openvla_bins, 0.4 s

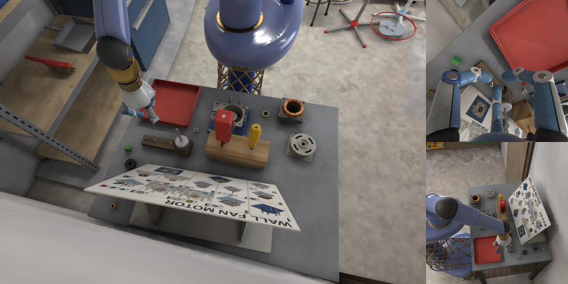R -210 -88 710, 3 44 90, 98 -21 7, 20, tips 0 -18 132, 16 9 133, -16 9 133. Base. Camera 688, -5 -43 -90

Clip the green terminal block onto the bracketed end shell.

128 128 128 128 128 128 35 128 128 128 128 128 128 128 128 128 139 97 128
